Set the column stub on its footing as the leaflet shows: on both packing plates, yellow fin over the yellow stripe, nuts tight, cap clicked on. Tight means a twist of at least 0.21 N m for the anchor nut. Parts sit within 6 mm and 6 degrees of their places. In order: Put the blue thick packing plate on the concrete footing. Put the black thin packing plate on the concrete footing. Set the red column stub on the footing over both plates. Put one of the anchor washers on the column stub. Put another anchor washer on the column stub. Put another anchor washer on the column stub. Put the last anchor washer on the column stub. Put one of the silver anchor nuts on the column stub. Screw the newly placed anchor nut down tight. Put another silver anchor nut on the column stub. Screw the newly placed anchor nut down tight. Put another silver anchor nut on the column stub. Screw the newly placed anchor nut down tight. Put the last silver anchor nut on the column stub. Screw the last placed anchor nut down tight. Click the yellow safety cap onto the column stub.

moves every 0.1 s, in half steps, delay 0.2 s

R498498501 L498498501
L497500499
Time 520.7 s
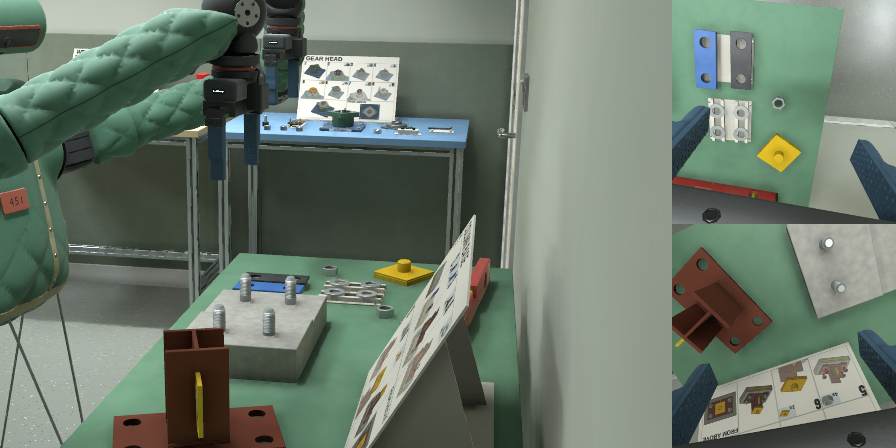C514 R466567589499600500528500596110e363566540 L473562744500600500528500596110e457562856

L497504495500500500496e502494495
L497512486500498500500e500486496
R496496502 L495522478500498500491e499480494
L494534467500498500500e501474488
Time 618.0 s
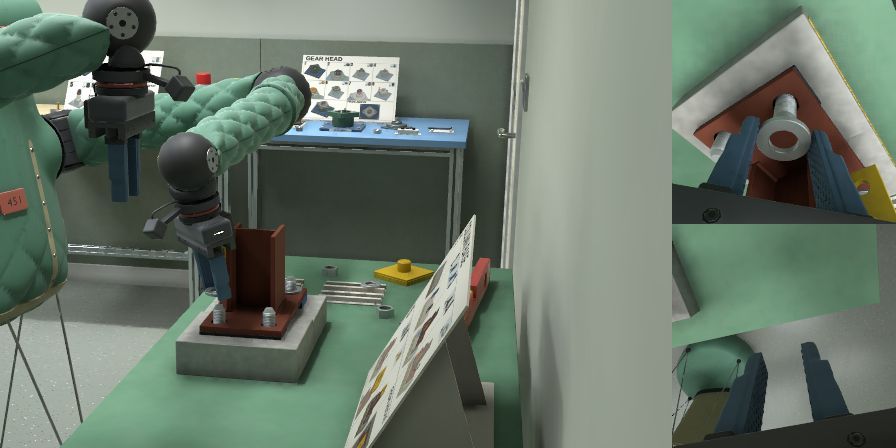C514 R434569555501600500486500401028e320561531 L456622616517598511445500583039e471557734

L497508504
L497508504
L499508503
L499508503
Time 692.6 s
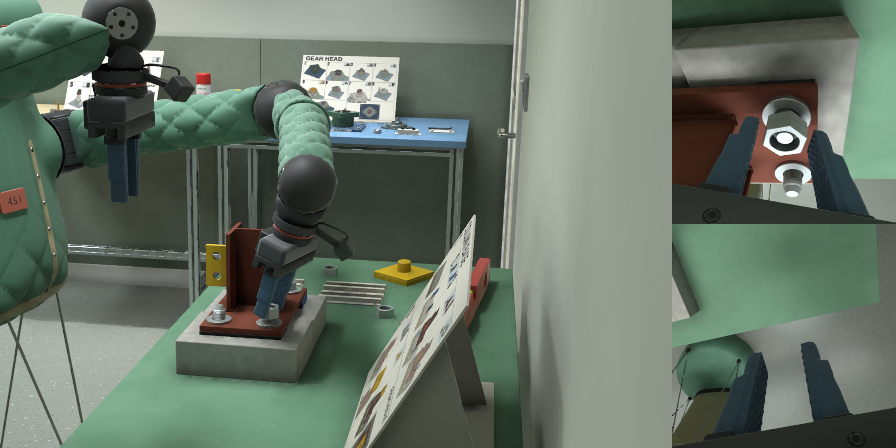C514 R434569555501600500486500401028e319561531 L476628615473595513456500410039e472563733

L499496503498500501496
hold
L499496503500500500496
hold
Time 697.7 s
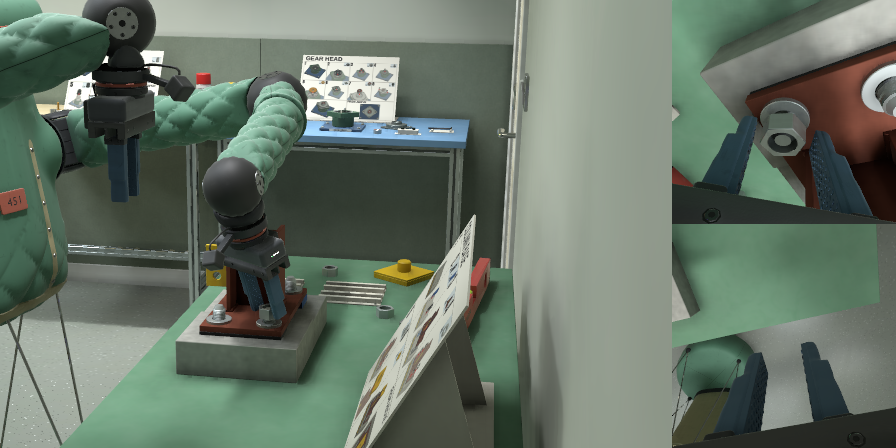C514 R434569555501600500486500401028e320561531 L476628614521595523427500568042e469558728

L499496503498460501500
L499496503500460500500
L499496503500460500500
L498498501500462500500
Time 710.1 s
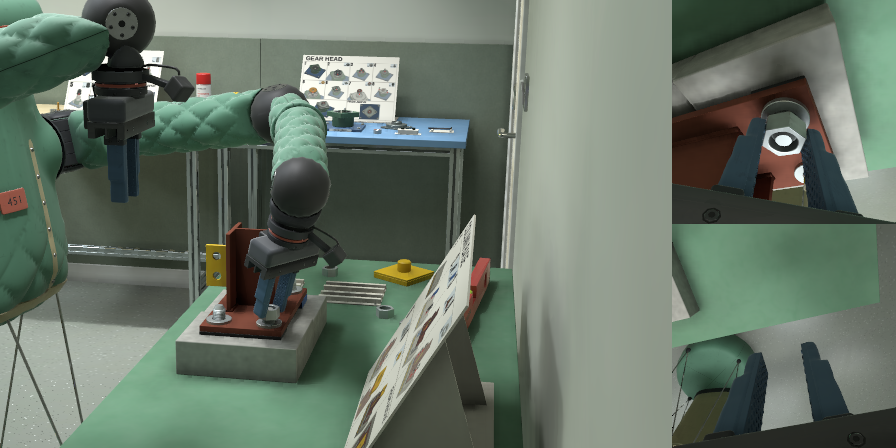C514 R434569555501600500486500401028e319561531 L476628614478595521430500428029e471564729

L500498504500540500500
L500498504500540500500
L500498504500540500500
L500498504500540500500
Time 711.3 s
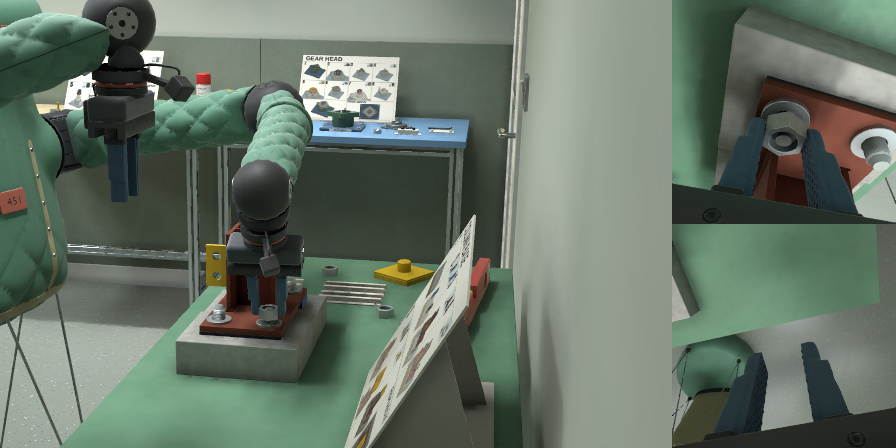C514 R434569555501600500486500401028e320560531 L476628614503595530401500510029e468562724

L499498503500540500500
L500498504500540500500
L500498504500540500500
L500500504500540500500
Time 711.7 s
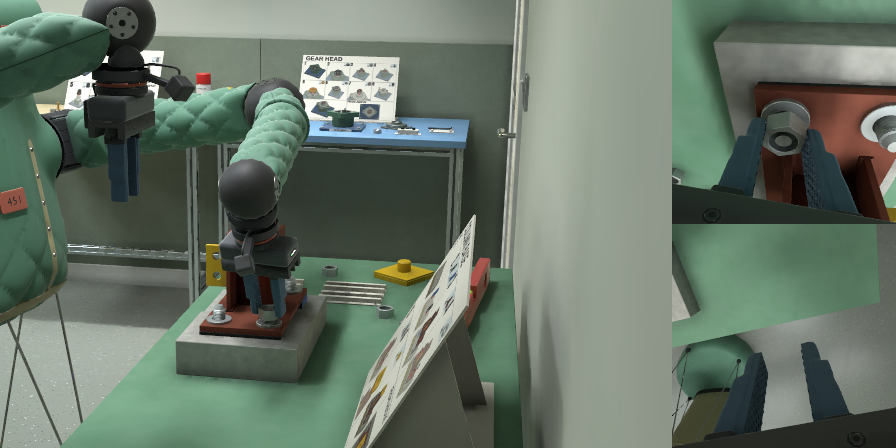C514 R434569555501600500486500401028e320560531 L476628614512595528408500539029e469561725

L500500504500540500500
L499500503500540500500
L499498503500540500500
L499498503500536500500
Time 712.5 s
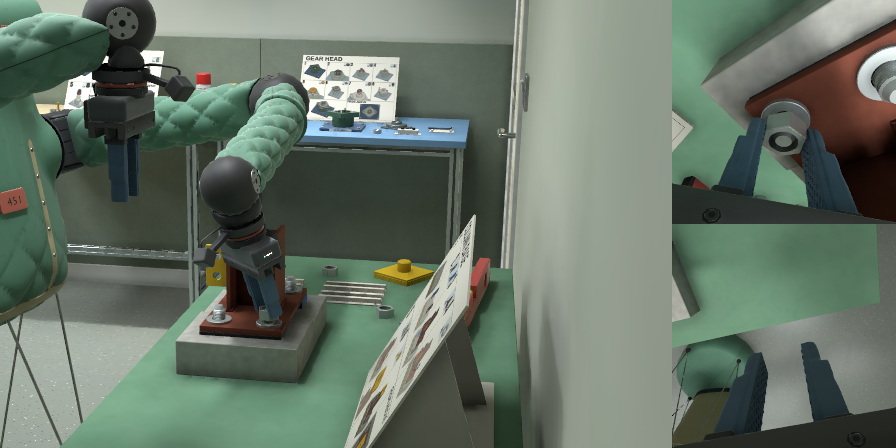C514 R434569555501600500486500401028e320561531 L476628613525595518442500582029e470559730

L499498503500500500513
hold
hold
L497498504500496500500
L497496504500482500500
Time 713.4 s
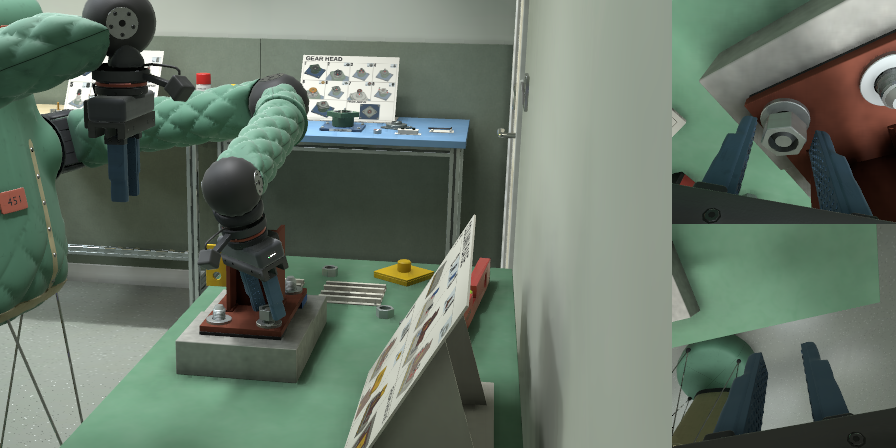C514 R434569555501600500486500401028e319560531 L476628614521595522430500571042e469559728

L499496503500460500500
L499496503500460500500
L497496504500460500500
L496498502500460500500
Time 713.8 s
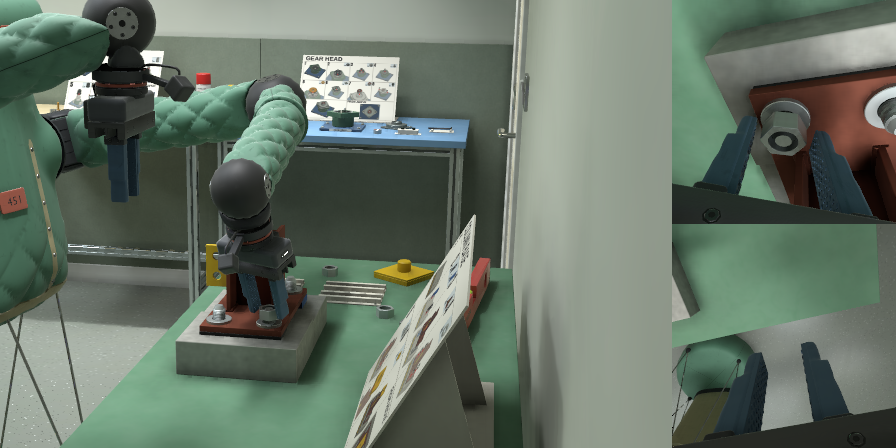C514 R434569555501600500486500401028e320560531 L476628614516595526414500551042e469560726

L496498502498462501500
L497496504500460500500
L500496504500460500500
L499498503500460500500
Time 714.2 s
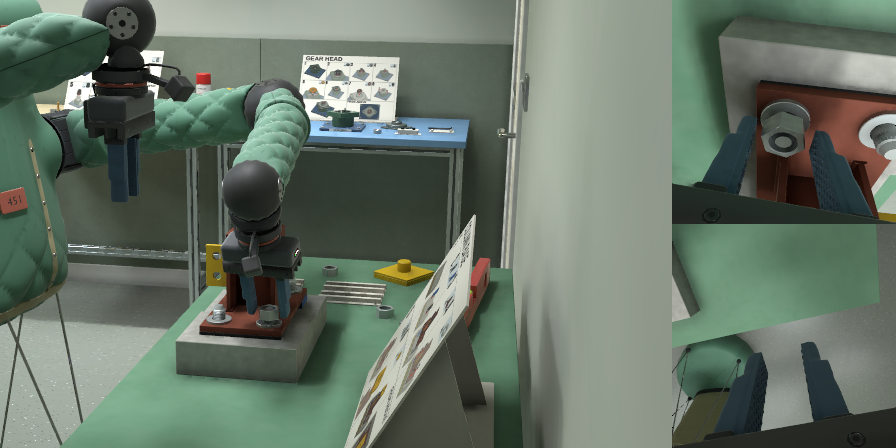C514 R434569555501600500486500401028e319560531 L476628614507595529403500524042e468562725

L499498503500460500500
L497496504500462500500
L497496504500462500500
L497496504500460500500
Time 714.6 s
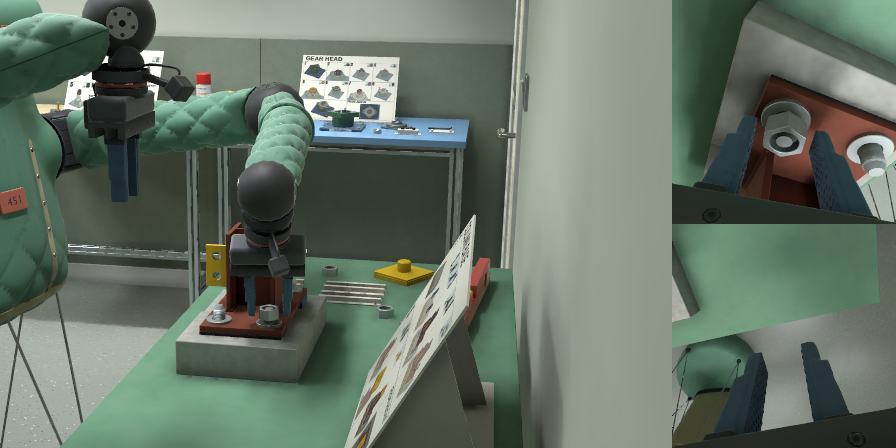C514 R434569555501600500486500401028e319560531 L476628614498595531400500493042e469563724

L499498503500460500500
L498498501500460500500
L498498501498460501500
L497496504498462501500
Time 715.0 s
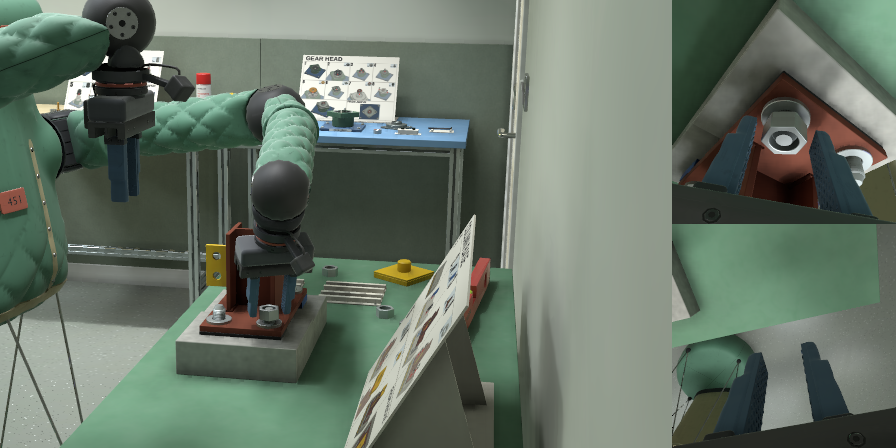C514 R434569555501600500486500401028e319560531 L476628614488595528408500461042e469565725

L497496504500462500500
L499496503500460500500
L499496503500460500500e499506494
L499496503500460500500
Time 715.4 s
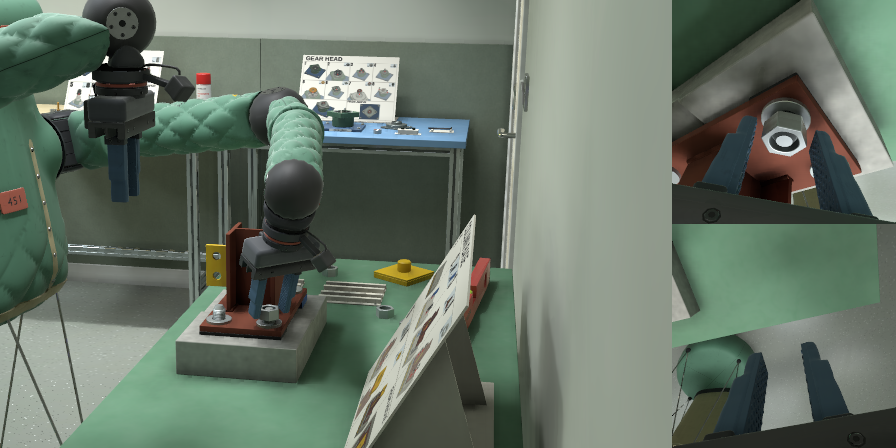C514 R434569555501600500486500401028e319560531 L476628614481595524421499439042e471566727

L498496501499460498500
L497498504500460500500
L497498504500464500500
L499498503500478500500
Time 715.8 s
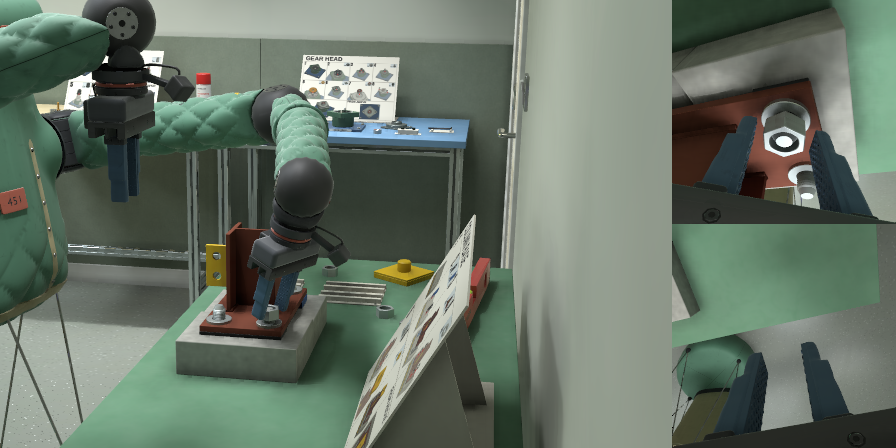C514 R434569555501600500486500401028e319561531 L476628614475595517443500418042e472565731

hold
hold
L497496504498500501496
hold
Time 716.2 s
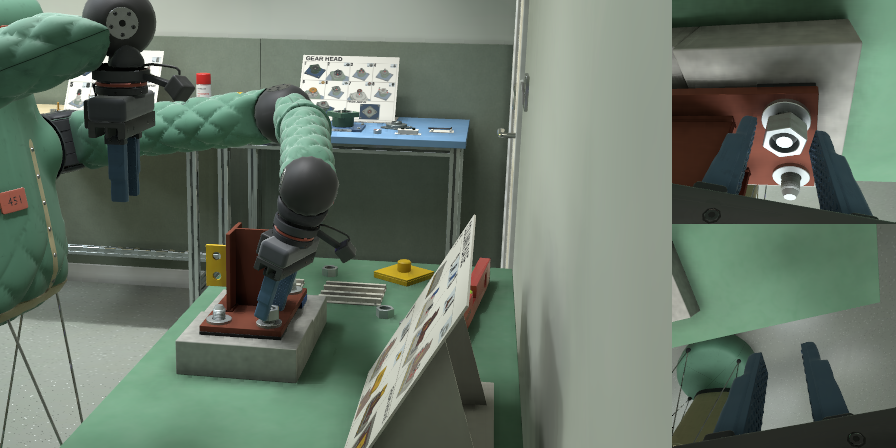C514 R434569555501600500486500401028e319561531 L476628615472595513458500409042e473565733

L499496503500500500496
L498496501500500500496
L496496502500500500496
L497496504500500500496
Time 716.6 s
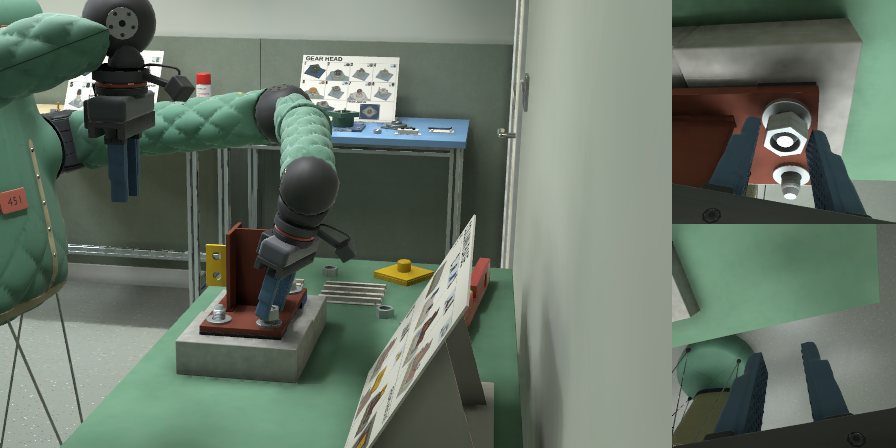C514 R434569555501600500486500401028e319561531 L476628615472595512458499409034e473565733

L499496503499500498496
L499496503499500498496
L499496503500500500500
L499496503500500500496
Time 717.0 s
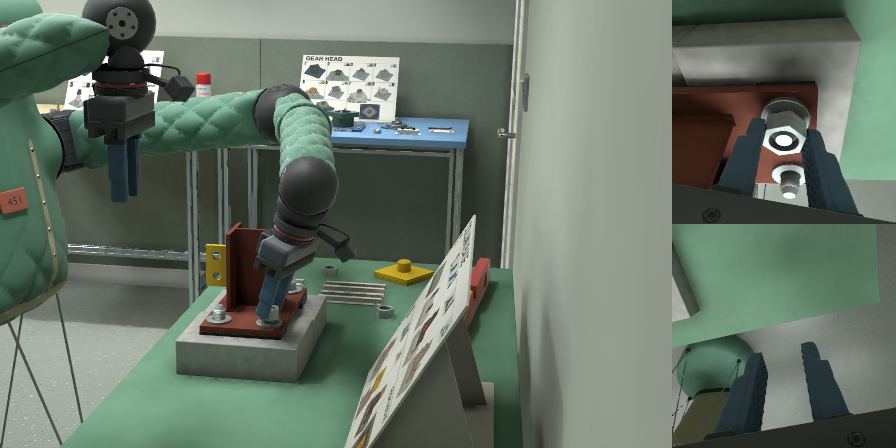C514 R434569555501600500486500401028e319561531 L476628614472595512458499409030e473565733

hold
hold
L499496503500516500500
L499496503500532500500
L499496503500540500500
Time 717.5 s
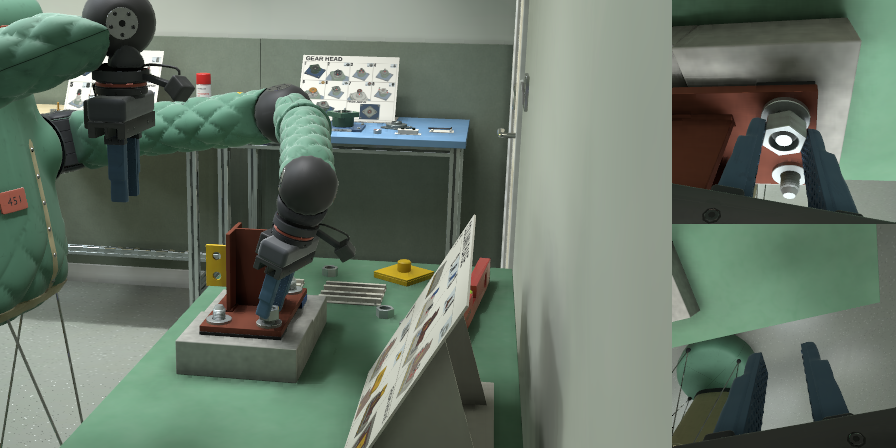C514 R434569555501600500486500401028e319561531 L476628614472595513457499410029e473565733

L499496503500540500500
L499496503500540500500
L498498501500540500500
L499498503500542500500
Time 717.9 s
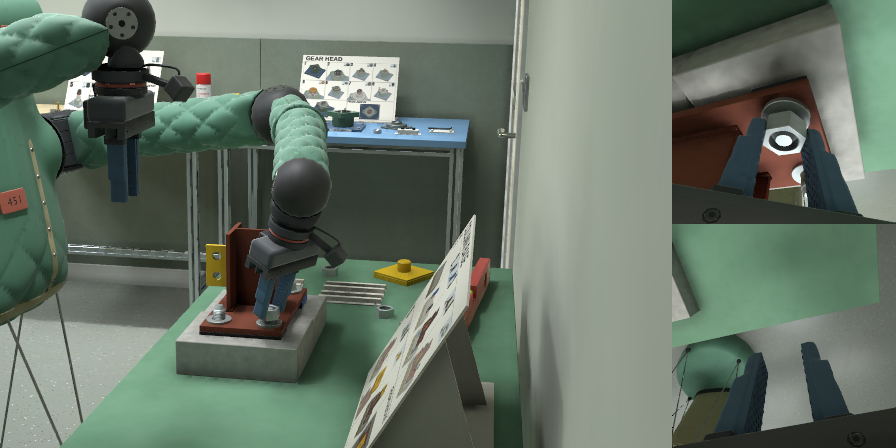C514 R434569555501600500486500401028e319561531 L476628614477595520433500425029e471565729

L499498503498540501500
L499496503500540500500
L499496503500540500500
L499496503498540501500
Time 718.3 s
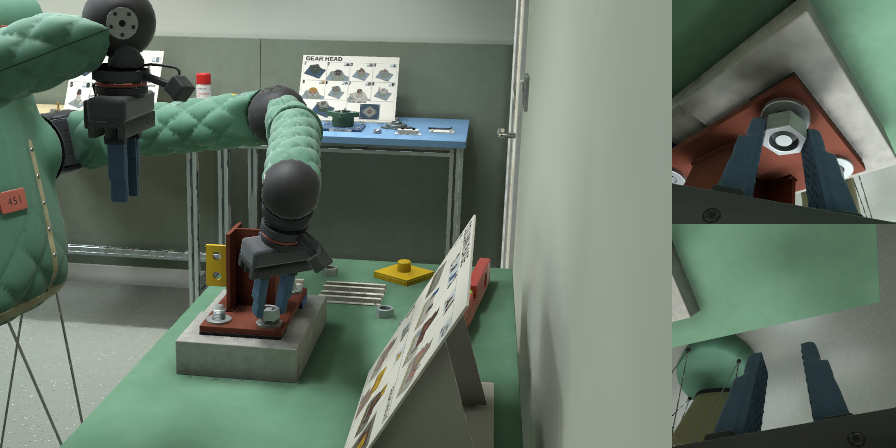C514 R434569555501600500486500401028e320561531 L476628614484595526414500449029e470565726

L499498503497540499500
L498496501500540500500
L498496501500540500500
L498496501498538501500
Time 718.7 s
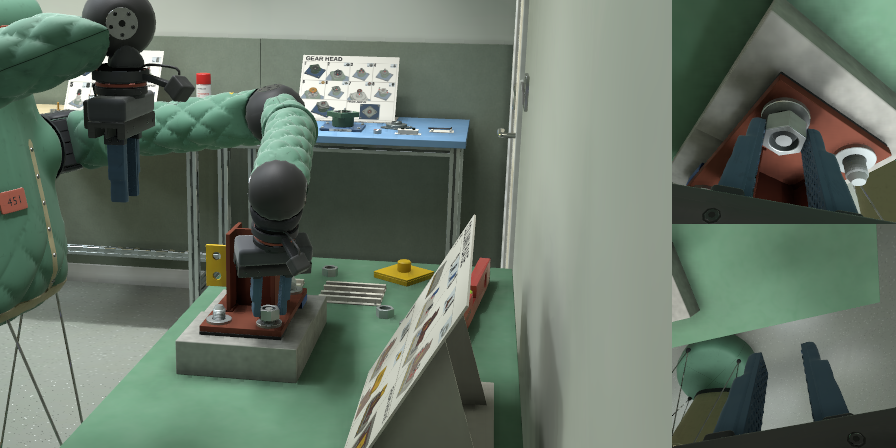C514 R434569555501600500486500401028e319560531 L476628614494595530402500481029e469564724

L499496503498538501500
L499498503500540500500
L497498504500540500500
L498498501498538501500
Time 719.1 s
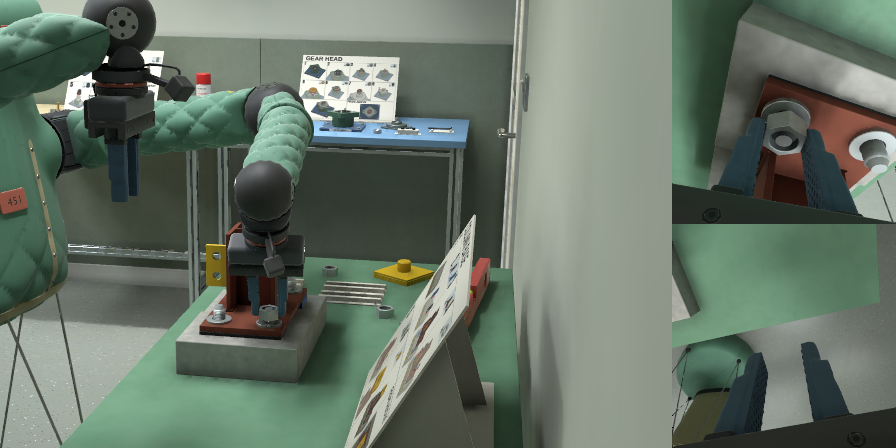C514 R434569555501600500486500401028e320561531 L476628614502595531400500506029e469563724

L499498503498540501500
L499498503498540501500
L499498503500540500500
L499496503500538500500
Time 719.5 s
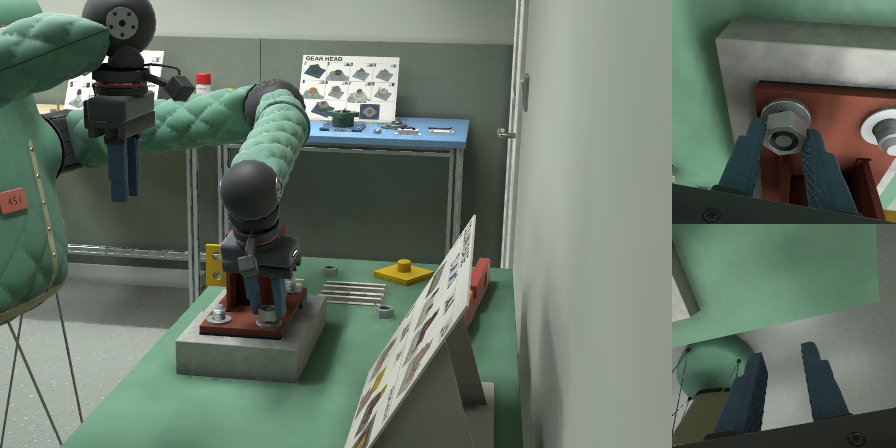C514 R434569555501600500486500401028e320561531 L476628614511595529407500536029e469562725

L499496503500540500500
L499496503500540500500
L497496504500540500500
L497496504500540500500
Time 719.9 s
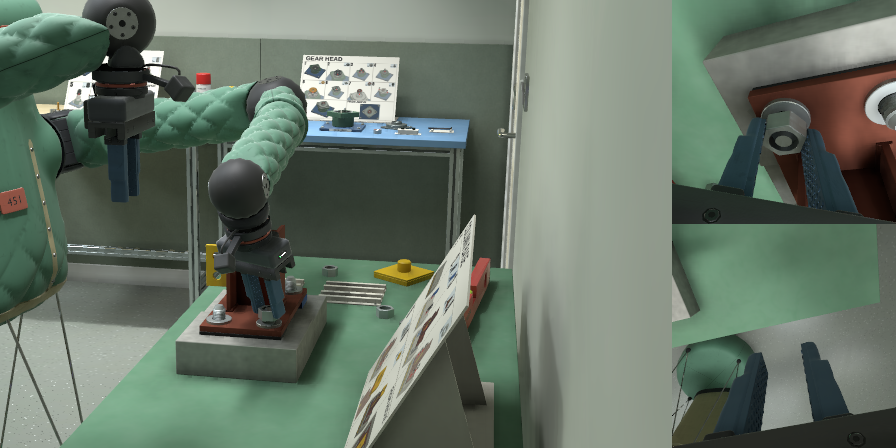C514 R434569555501600500486500401028e320561531 L476628614520595523424500565029e470560728

L497496504500536500500e500500500
L497496504500522500500
hold
hold
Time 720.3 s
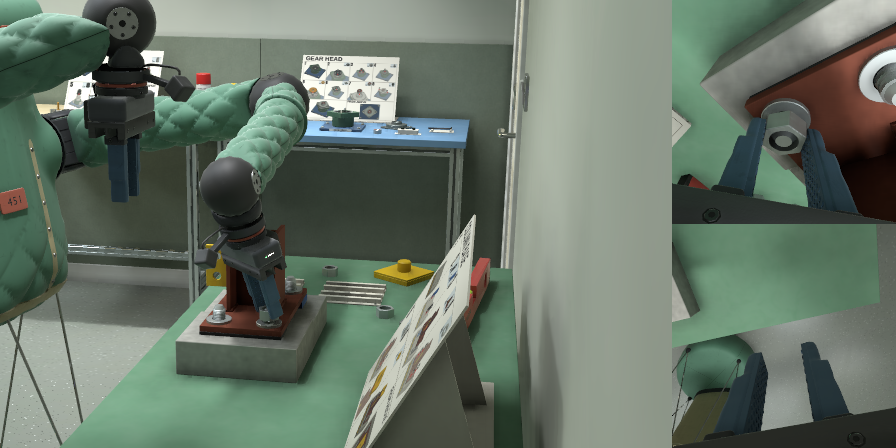C514 R434569555501600500486500401028e319561531 L476628614525595518441500581029e470559730

L497496504500500500514
hold
hold
hold
L498498501500496500500
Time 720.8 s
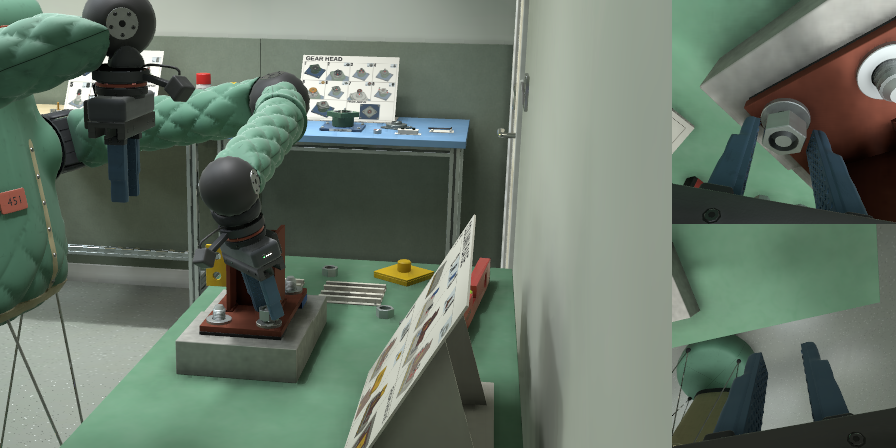C514 R434569555501600500486500401028e319561531 L476628614525595518442500582043e470559731

L498498501500482500500
L498498501500468500500
L499496503500462500500
L499496503500462500500
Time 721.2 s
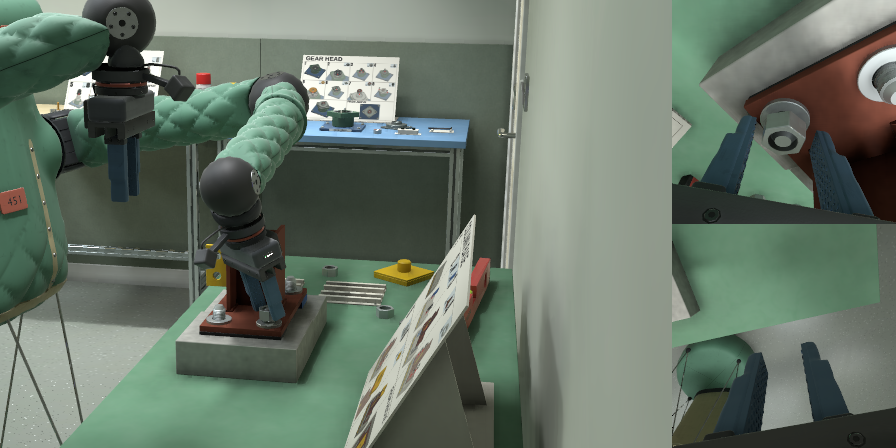C514 R434569555501600500486500401028e319561531 L476628614524595519438500578043e470559730

L497496504498460501500
L497498504498460501500
L497498504500460500500
L497498504500460500500
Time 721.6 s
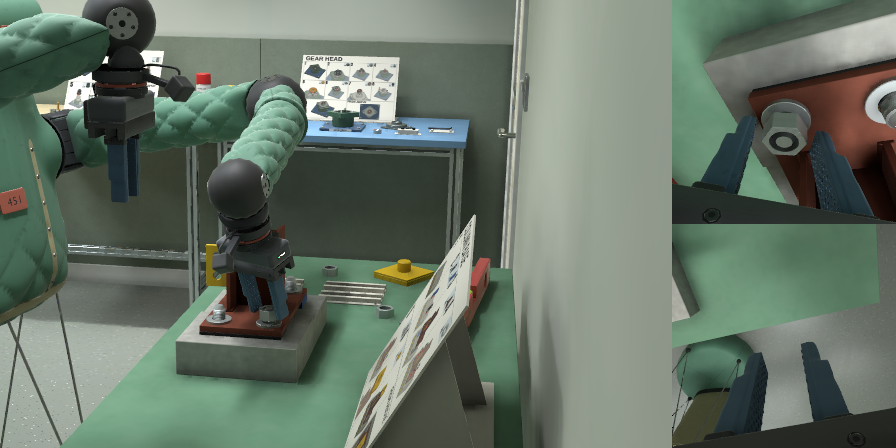C514 R434569555501600500486500401028e320561531 L476628614517595525418500557043e469560727

L496498502500460500500
L499496503500460500500
L499496503500460500500
L499496503500462500500
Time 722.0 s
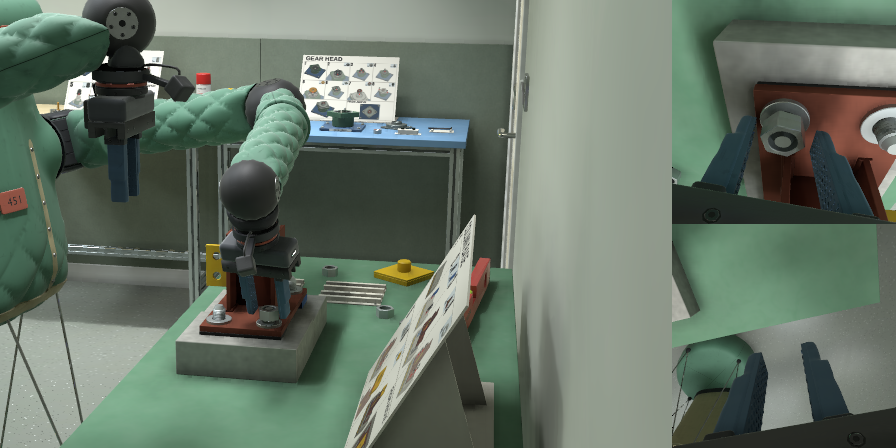C514 R434569555501600500486500401028e319561531 L476629614509595529405500530043e469562725

L497496504500460500500
L497496504500460500500
L499496503500460500500
L499496503500462500500
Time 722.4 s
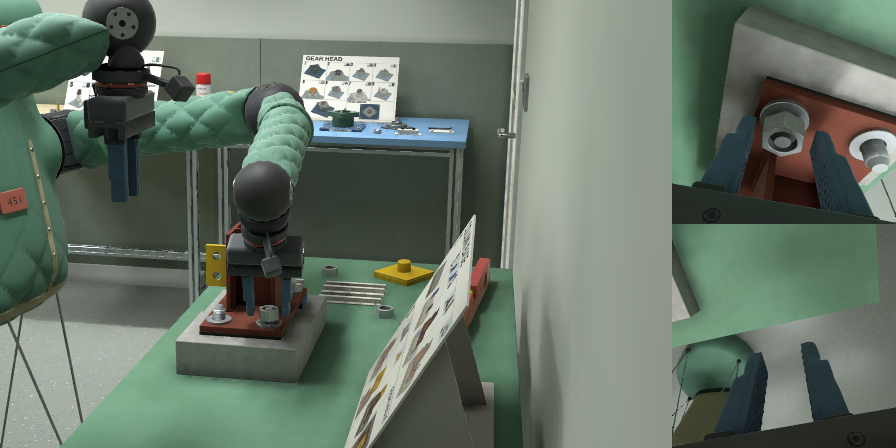C514 R434569555501600500486500401028e319561531 L476628614500595530400500501043e469563724

L497496504500460500500
L497498504500460500500
L496498502500462500500
L496498502500462500500
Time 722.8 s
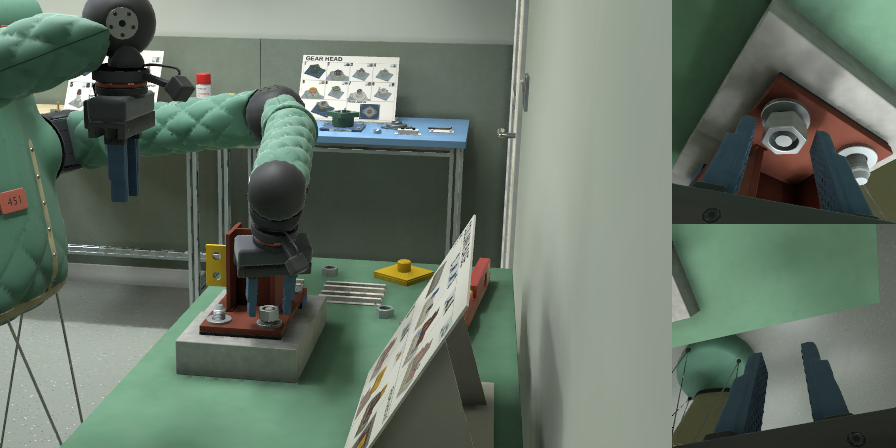C514 R434569555501600500486500401028e319561531 L476628614491595529404500471043e469565725

L496496502500460500500
L499496503500460500500
L499496503500460500500
L499498503497460499500
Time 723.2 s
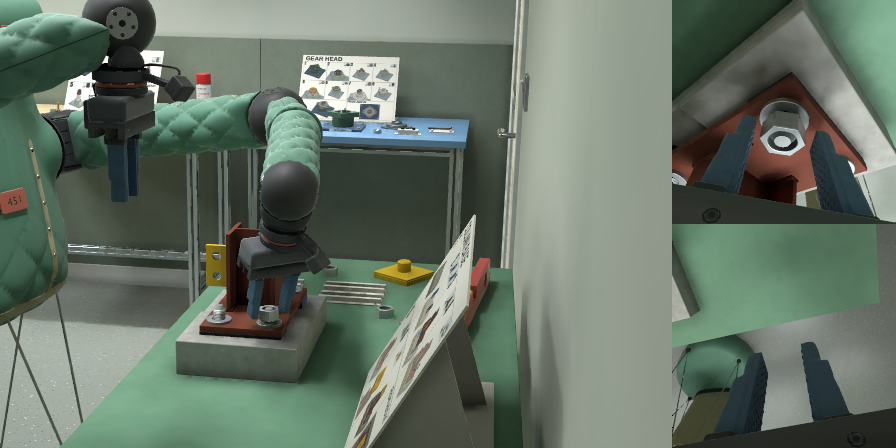C514 R434569555501600500486500401028e319561531 L476628614483595526417500444043e470566726

L499498503497462499500e502506499
L497496504500462500500
L496496502500460500500
L499498503500462500500
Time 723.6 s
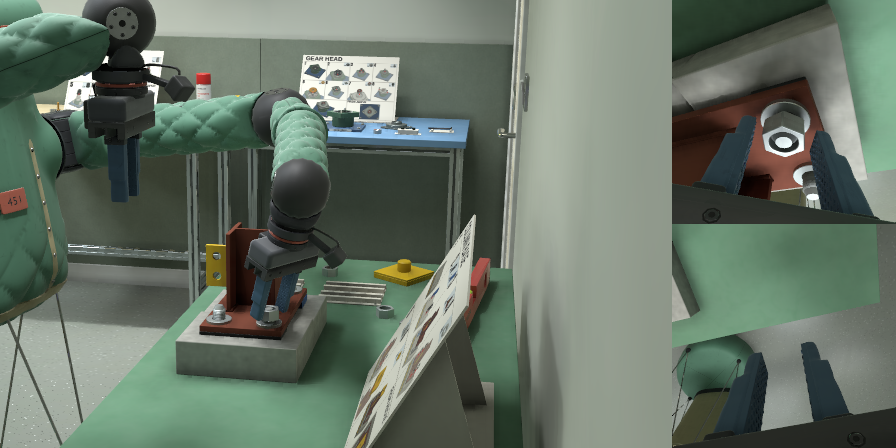C514 R434569555501600500486500401028e319561531 L476629614476595519437499423043e472566730

L499496503500476500500
L499496503
hold
hold
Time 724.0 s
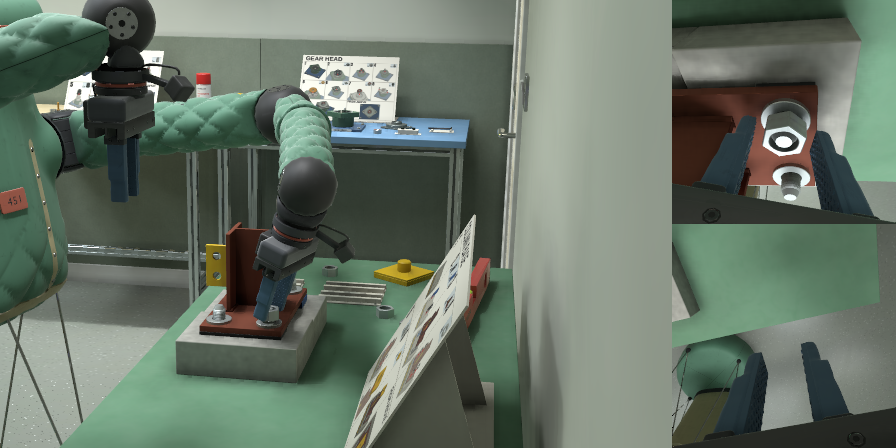C514 R434569555501600500486500401028e319561531 L476628615472595513458500409043e473565733

L499496503500500500496
L499496503500498500500
L499496503498498501496
L499496503498500501496
L499496503500500500496
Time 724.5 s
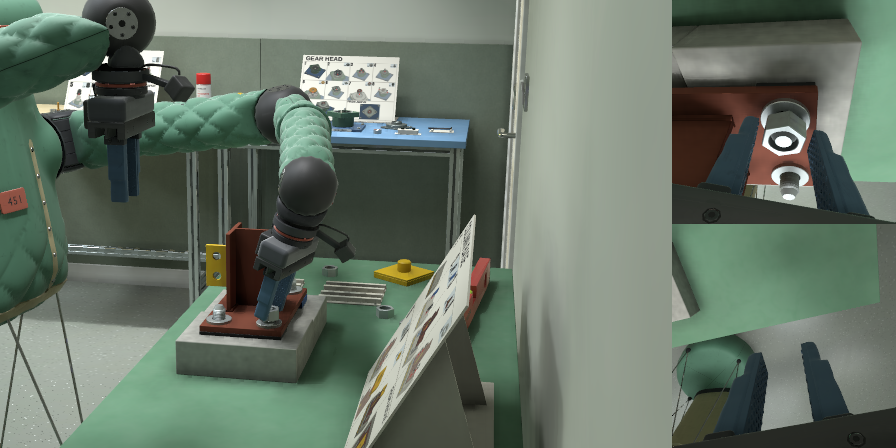C514 R434569555501600500486500401028e319561531 L476628614472595512459500409039e473565733

L498496501500500500496
L496496502500500500496
L497498504500500500496
hold
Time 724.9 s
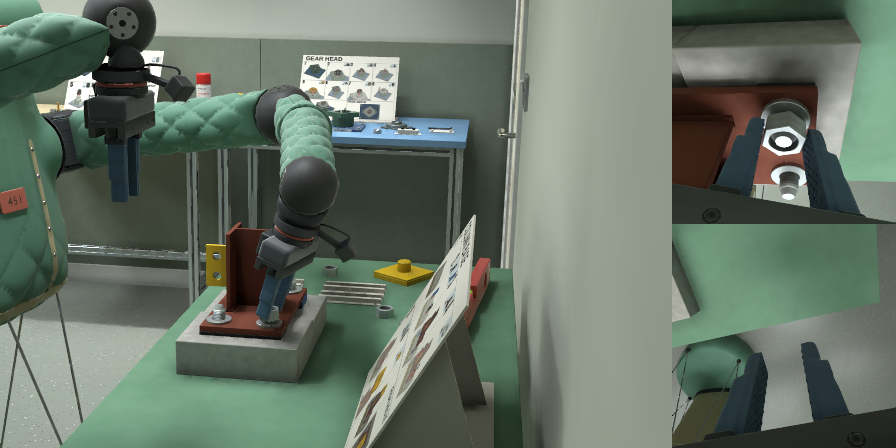C514 R434569555501600500486500401028e319561531 L476628614472595512459499409031e473565733

L499498503500500500496
hold
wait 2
L499496503500516500500
L499496503500532500500
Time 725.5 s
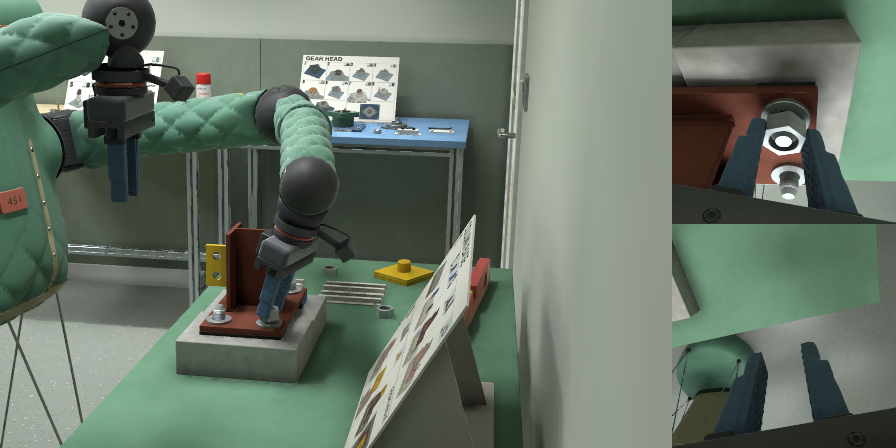C514 R434569555501600500486500401028e319561531 L476628614472595512459499409029e473566733

L499496503500540500500
L499496503499542498500
L499496503499542498500
L497496504500540500500
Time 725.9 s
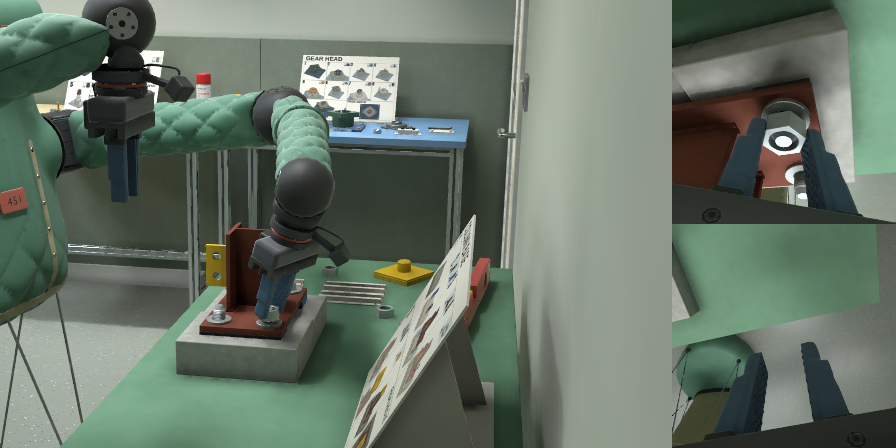C514 R434569555501600500486500401028e319561531 L476628614475595518440500420029e472566730

L497496504500540500500
L497496504500540500500
L497496504500540500500
L500496504500540500500
